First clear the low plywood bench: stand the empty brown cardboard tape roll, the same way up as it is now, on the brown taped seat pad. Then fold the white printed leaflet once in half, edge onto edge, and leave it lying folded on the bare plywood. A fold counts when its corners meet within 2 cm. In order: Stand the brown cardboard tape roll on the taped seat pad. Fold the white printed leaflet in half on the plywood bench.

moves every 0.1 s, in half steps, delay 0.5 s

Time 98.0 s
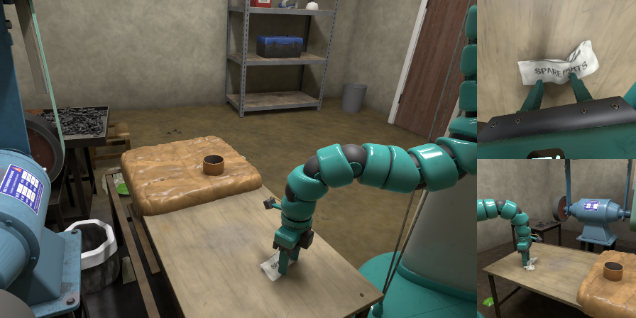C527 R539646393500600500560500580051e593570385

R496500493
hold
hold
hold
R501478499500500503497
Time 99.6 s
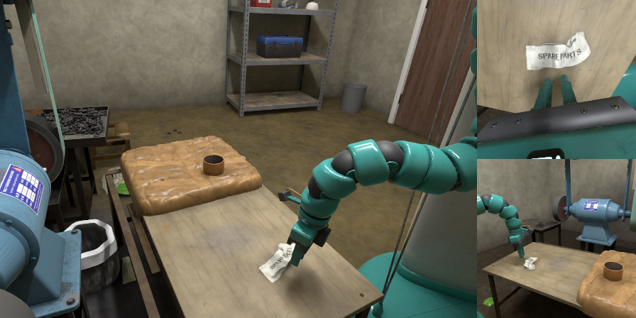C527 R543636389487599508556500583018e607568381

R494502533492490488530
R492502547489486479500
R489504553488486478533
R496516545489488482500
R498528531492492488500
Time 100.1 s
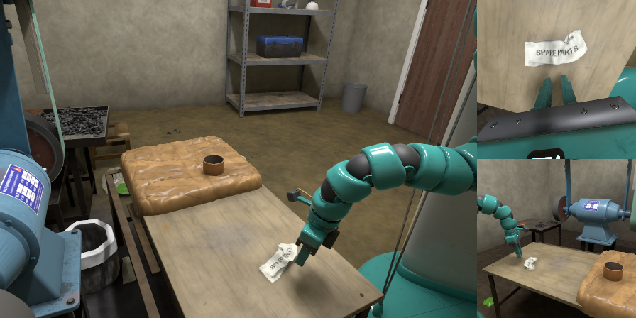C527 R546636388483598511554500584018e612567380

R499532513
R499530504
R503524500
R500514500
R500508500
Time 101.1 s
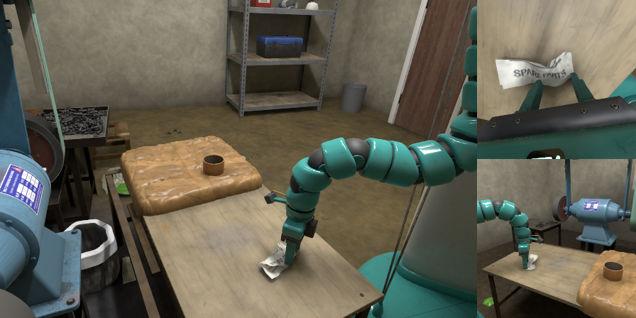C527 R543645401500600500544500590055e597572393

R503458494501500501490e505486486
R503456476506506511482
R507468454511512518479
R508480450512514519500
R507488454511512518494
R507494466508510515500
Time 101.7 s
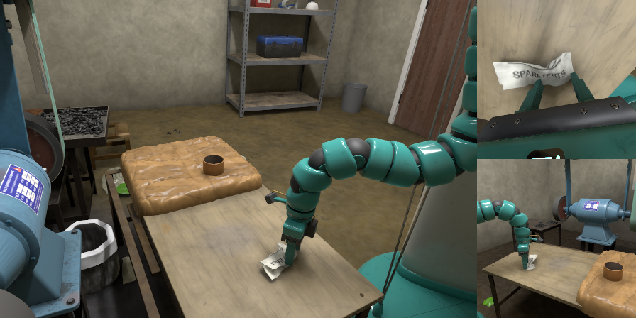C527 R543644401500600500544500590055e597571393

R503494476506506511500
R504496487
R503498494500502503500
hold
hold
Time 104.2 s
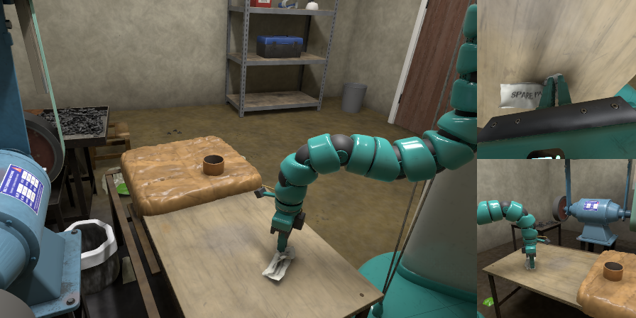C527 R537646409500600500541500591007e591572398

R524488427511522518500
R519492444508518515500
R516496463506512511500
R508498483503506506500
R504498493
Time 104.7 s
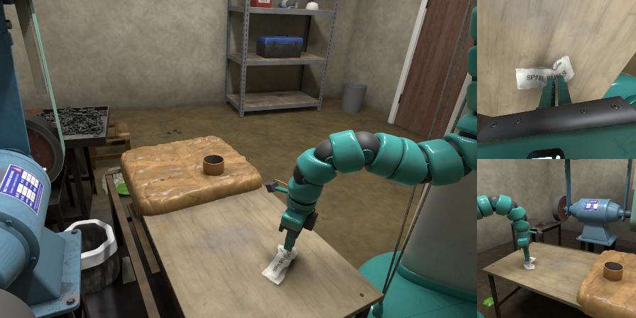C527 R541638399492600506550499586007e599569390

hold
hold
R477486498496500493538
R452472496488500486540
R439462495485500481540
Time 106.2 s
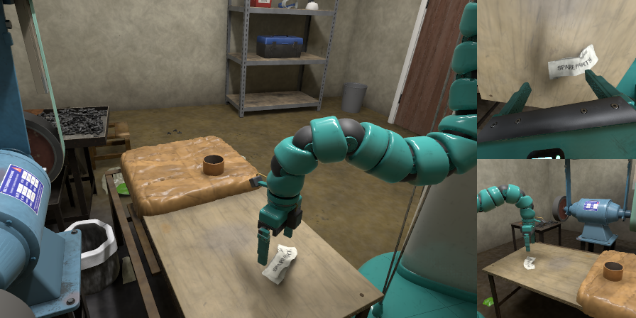C527 R529627387500600500560500580107e583563381

R539428487501500499503e517452434
R536432490501500499500e513444430
R535444492e509444437
R527458495e504456455
R521472495e503470470
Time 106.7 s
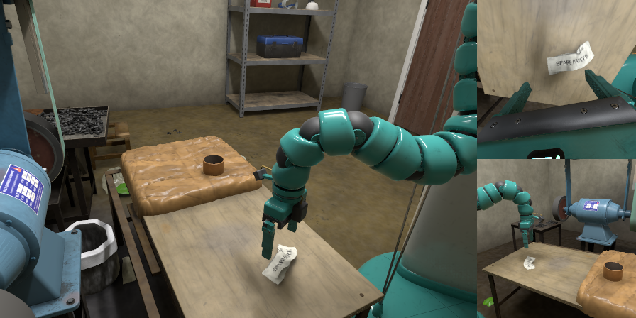C527 R532620387499600500560501580107e585561379

R513484498e501484484
hold
hold
hold
hold
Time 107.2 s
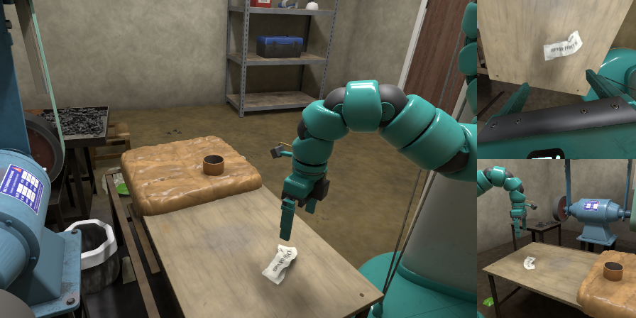C527 R539605384499600500560500580110e589548364

hold
hold
hold
hold
hold
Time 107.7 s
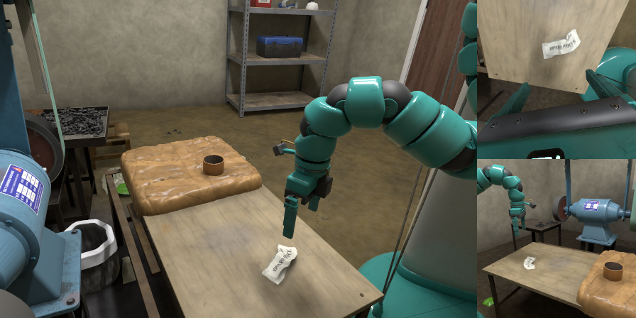C527 R540604384500600500560500580110e590546362

hold
hold
hold
hold
hold
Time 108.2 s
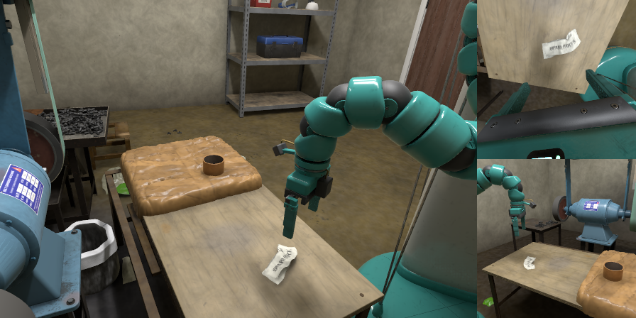C527 R540604384500600500560500580110e589546362

done
